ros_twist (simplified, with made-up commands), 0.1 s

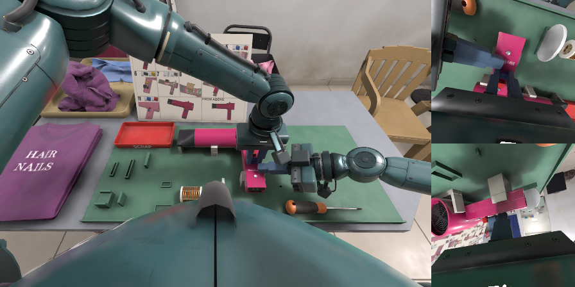R 351 -125 93, 24 86 -46, -96 27 0, 0. L 377 -104 95, 0 -1 -100, 0 100 -1, 18. Base. Head 0 52. Camera 104 0 508, 62 0 -78, 0 -100 0

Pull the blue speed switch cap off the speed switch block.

right_twist: {linear: {x: 0.000, y: 0.000, z: 0.000}, angular: {x: 0.00, y: 0.00, z: 0.00}}
right_gripper: {position: 0.000}
left_twist: {linear: {x: 0.000, y: 0.000, z: 0.000}, angular: {x: 0.00, y: 0.00, z: 0.00}}
left_gripper: {position: 0.000}
cmd_vel: {linear: {x: 0.000, y: 0.000}, angular: {z: 0.00}}
head: {pan: 0.00, tilt: 0.00}
